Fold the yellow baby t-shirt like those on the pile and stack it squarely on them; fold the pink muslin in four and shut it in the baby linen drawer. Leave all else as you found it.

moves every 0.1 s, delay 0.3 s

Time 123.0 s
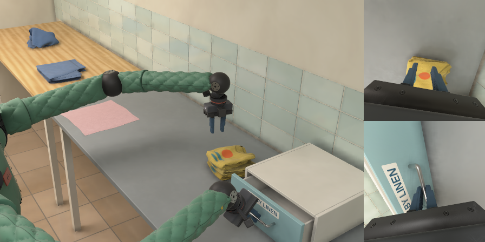C527 R562741544559571540442571460010e444700428 L536722661500600500594500533034e418685708

R479498487 L470497502499501500497
R479498487 L470497503500501501500
R480498488 L471497503500501501500
R481498488 L472497503
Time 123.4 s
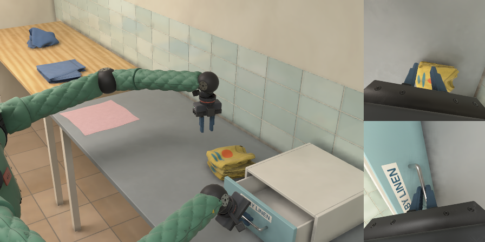C527 R555741539559571540442571460010e438700422 L524722662501600500595499532031e411686718

R481498488 L472497503
R481498488e490500491 L472498502500501500500
R482498489e491498493 L474498502500501500496
R484498490 L476498502
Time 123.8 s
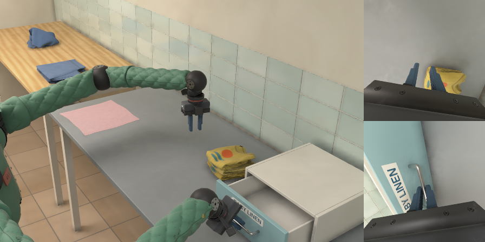C527 R548741534559571540442571460010e432701416 L512721663501600500595500531028e403686726

R485498491 L478499502500501501500e494504506
R487498492 L482496501e496499504
R488498493 L484497501e496501504
R492498495 L489499502e498503502
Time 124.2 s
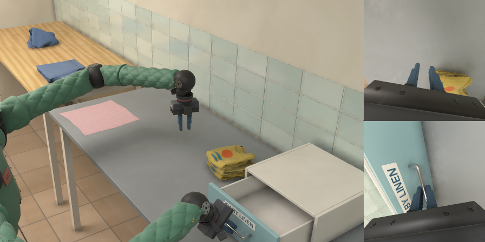C527 R541741529559571540442571460010e426700411 L502721664501600500595499530024e397687733

hold
hold
hold
L499498500
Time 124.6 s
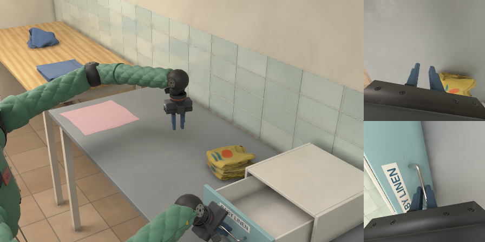C527 R537741527559571540442571460010e423700409 L495720664500600500596500529024e393686736

R497498498
R495498497500500501500
R494498496
R493498495
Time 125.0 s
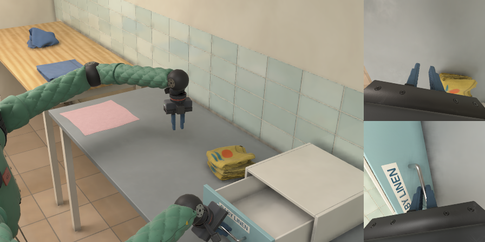C527 R537741527558571540442571460010e423700408 L496720664500600500596500529024e393686736

R493498495
R493498495
R494498495
R494498495
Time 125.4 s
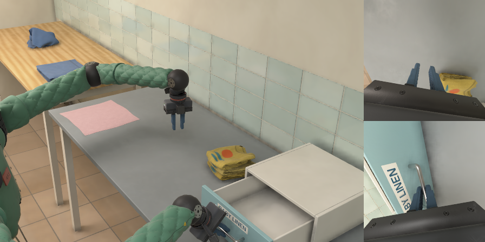C527 R536741526558571540441571460010e421700407 L496720664500600500596500529024e393686736

R493498495
R493498495
R493498495
R494498495
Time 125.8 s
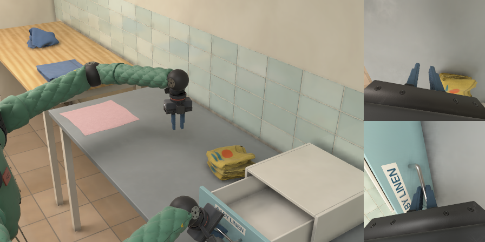C527 R534741524558571540441570460010e419701406 L496720664500600500596500529024e393686736

R494498495
R494498495
R494498495
R494498495
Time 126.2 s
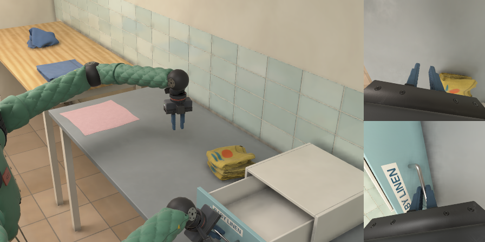C527 R531741523558571540441570460010e417701405 L496720664500600500596500529024e393686736

R493498495
R493498495
R494498495
R494498495
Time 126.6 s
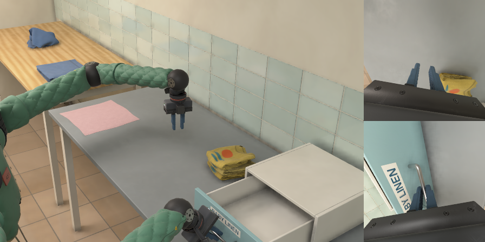C527 R529741522558571540441570460010e415701403 L496720664500600500596500529024e393686736

R494498495
R493498495
R494498495
R494498495
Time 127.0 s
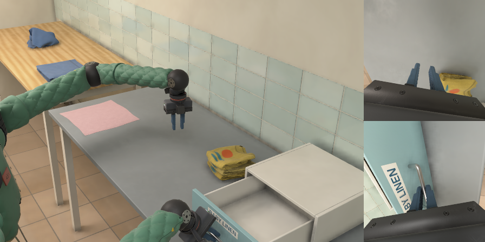C527 R527741520558571540441570460010e413701402 L496720664500600500596500529024e393686736

hold
hold
hold
R499498501500500500500
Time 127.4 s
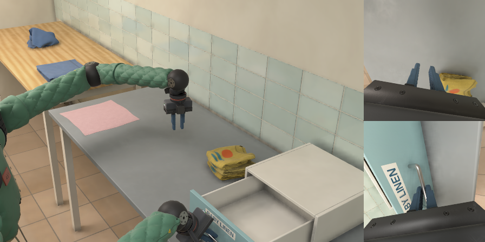C527 R525741519558571540441570460010e411702401 L496720664500600500596500529024e393686736

hold
hold
hold
R499498501
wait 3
R499498501500500500510
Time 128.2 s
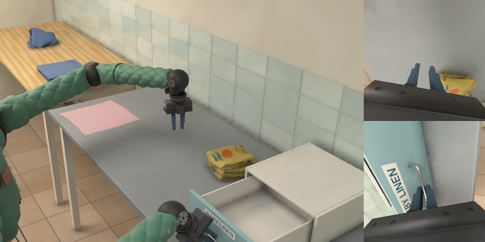C527 R525741519558571540441570460010e411702401 L496720664500600500596500529024e393686736

R499498500500501499508
R499498499500501499518
hold
hold
R498498500
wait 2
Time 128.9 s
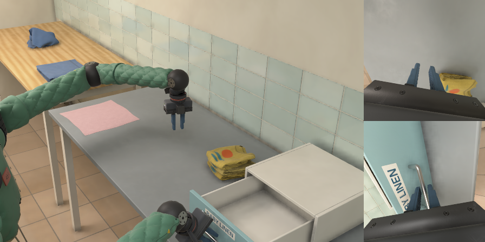C527 R525741519558571540441571460021e411702400 L496720664500600500596500529024e393686736

hold
R496495499
R493491497
R490486494
R489485493
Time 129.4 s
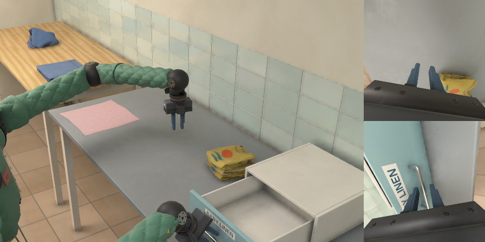C527 R525741518559571540441571460028e411702400 L496720664500600500596500529024e393686736

R491490496
R496496499
hold
hold
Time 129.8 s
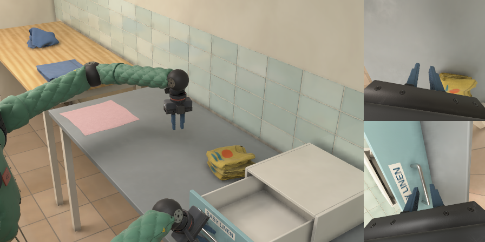C527 R522737516559571540442571460028e407701398 L496720664500600500596500529024e393686736

R497495500500501501500 L500499501500497500500
R495491500500502502500 L501499501500493500500
R494489500500503503500 L502500502500491500500
R494490500500503504500 L502501502499490500500
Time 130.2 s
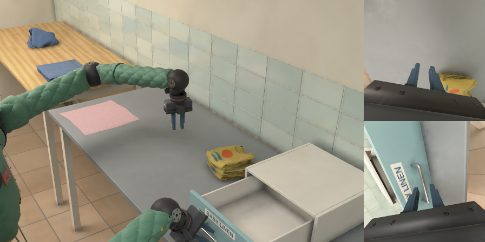C527 R521736516559571540441571460028e406701398 L496721664500600500596500529024e393686736

R494489499500503504500 L503501501499489500500
R493488499500503504500 L503500501500489500500
R493488499500503504500 L503500501500488500500
R493489499500503505500 L503501501500487499500
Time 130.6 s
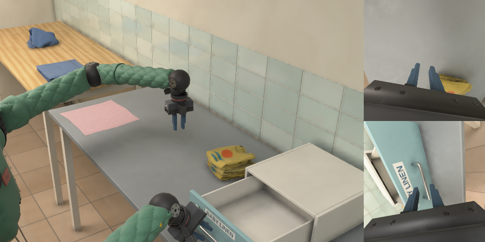C527 R519733515557573538437568463028e407701398 L497721664500600500592500540024e394687735

R492489499500503505500 L503501501500487499500
R491489499500503505497 L503501502500486500497e507500494
R491490499500504506497 L503501502500485500500
R491491500500505506500 L502501501500486500500
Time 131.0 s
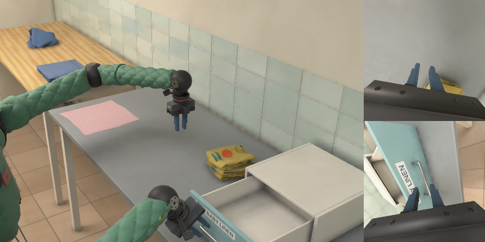C527 R517729515554577535431564466028e407700398 L499722664500600500583500556024e395687734

R490492502501508506500 L502501501500488500500
R488493506501510507500 L503501501500490500500
R485493512501512508500 L503501501500490500500
R483493518501513508500 L502502501500491500500
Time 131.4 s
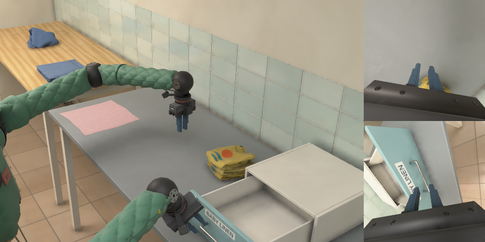C527 R514725514549581533424558470025e408699399 L500723665500600500570500572021e395687734

R481493525501513508500 L501502501500491499500
R479493530502513509500e528489519 L501502501500490499500e504501496
R477494535502513509500 L502501501500490500500
R475493539501514509500 L502501500500490500500
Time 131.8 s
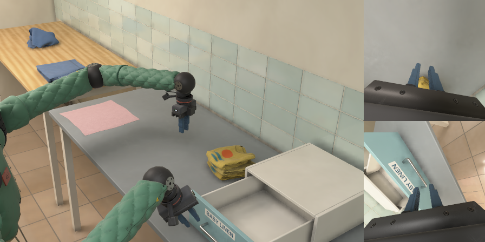C527 R508723518545585526415550485025e412697402 L502724665500600500559500581021e396687733

R474495544501514509500 L502502500500490500500
R474495547502513509500e538487533 L501502501499490500500
R472495549502514509500e539485537 L501501501499490500500
R473494549501514509500e539484540 L501501501500490500500
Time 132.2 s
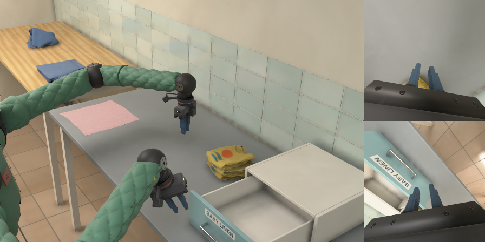C527 R499721532538590520408538504025e423692410 L503725665500600500546500589021e397687732

R473496550501514509500 L501501501500490500500
R474497549502514509497 L501502501500490500500
R474497548502514509500 L501501501500490499500
R476497545502514509500e530490543 L501501500500490499500
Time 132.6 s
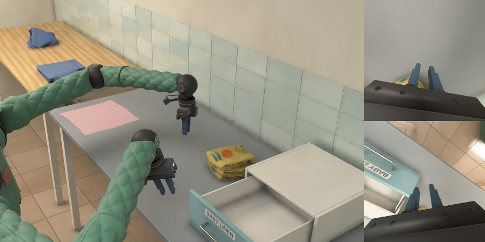C527 R488720552530594515406526524025e438686424 L504727665500600500533500595021e398687732

R478498542501514507500e527490542 L500500500500491500500
R478498540501514506500e524489543 L500500500500491500500
R480500538500513505500 L501500501500492500500
R480501538500513504500 L501500501500492500500
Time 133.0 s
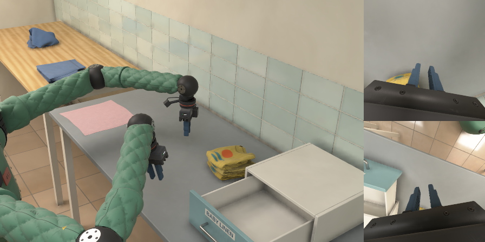C527 R478719572520597512411513543022e452681441 L505728665500600500518500598021e398688732

R481502538499514504500 L501500501500492500500e504501496
R482502537499513504500 L500501501500493500500
R482503536500512503500 L500500501500493500500
R482505535500513503500 L500500501500493500500
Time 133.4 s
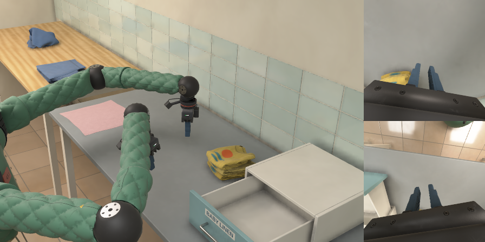C527 R469720588515599508421507560022e461676459 L506728666500600500506500600021e399688731

R483505533500513503500e512497540 L500500501500493500500
R484505532500512503500e510496539 L500500500500493500500
R484505532500511503500 L500499499500493500500
R485505531500511503500 L500499500500494499500
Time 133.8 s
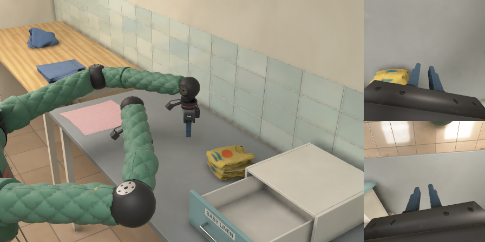C527 R462722604511599504434504575022e467673476 L507729666500600500495500600021e399687731

R486506529500510503500 L500499500500494499500
R487506528500510503500 L500500500500494500500
R488506527500510503500 L500499499500495500500
R488505526500509502500 L500499499500495500500
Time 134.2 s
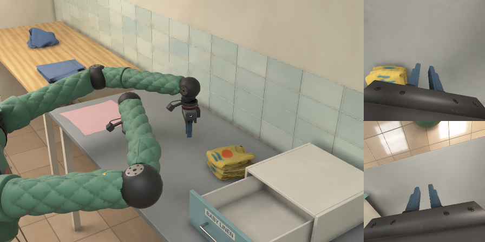C527 R456725617507600502447502585022e471671492 L507730666500600500485500599021e399688731

R489505523500508502500e503503529 L500499499500495500500
R490505521500508502500 L500499499500496500500
R491504519500507502500 L500499498500496500500
R491504517500506502500 L500499498500496500500
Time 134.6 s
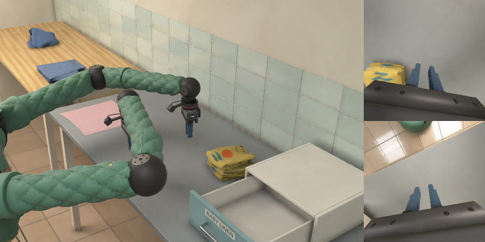C527 R451728629503600501460501592022e473672506 L508730667500600500477500597021e399688731

R495502510500504501500
L499498499
hold
hold
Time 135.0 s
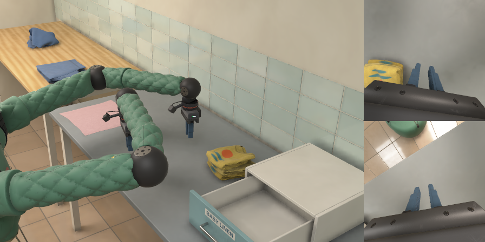C527 R447730638500600500470500595022e473671515 L508731667500600499471501596021e399688731

hold
hold
R500499498 L500498498
R500499497 L500498497
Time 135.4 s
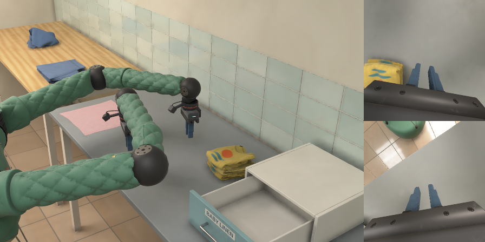C527 R447730639500600500471500596022e473672516 L508730667500600499471501596021e399688731

hold
hold
hold
hold
B499503501
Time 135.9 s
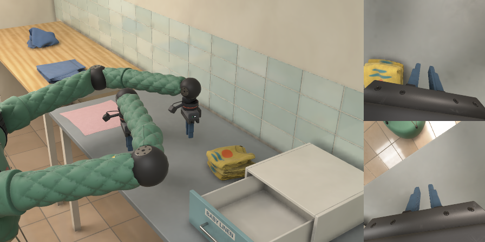C527 R447730639500600500471500596022e473672516 L508730666500600499471501596021e399688730

B498510505
B496518509
B495526512
B493534516
B491541519
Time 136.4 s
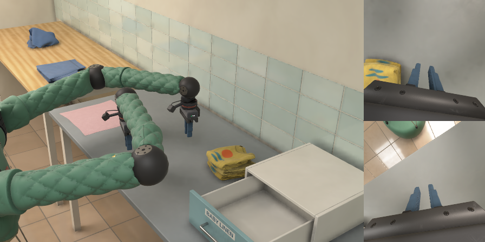C527 R445730642500600500470500595022e473672519 L506730670500600500470500595021e397688733

B490547522
B489552525
B488556527
B487560529
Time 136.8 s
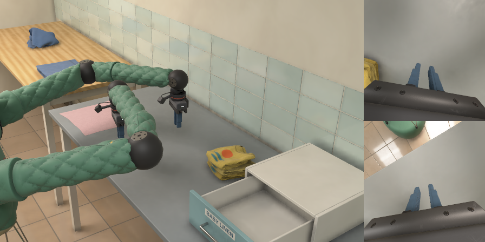C527 R434731662500600500466500594022e468672538 L493730694500600500465500594021e383688749

B486563530
B485564531
B486563531
L500498497 B486564531
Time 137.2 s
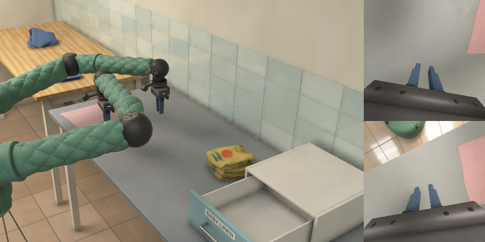C527 R414730694500600500458500591022e458672571 L470730729500600499458500591021e357688774

B487560529
B487558528
B488554526
B489550524
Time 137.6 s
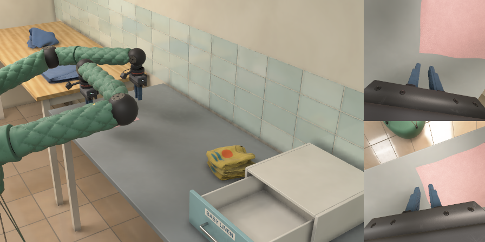C527 R388730726500600500450500587022e443672608 L441730767500600499450501587021e325688802

B491542521
B492536518
B493529514
B495522510
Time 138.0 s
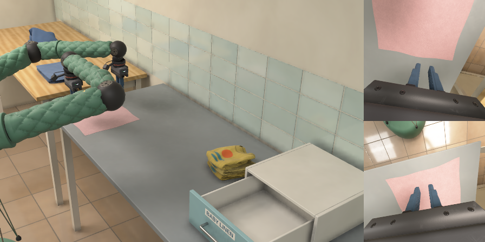C527 R365730751500600500444500583022e429672638 L415730796500600499444501583021e296688823

B498513506
hold
hold
hold
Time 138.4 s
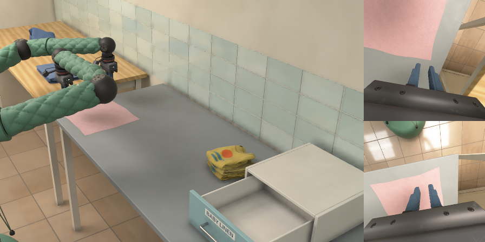C527 R353730763500600500441500581022e419672655 L401730810500600499441501581021e279688833

hold
hold
hold
hold
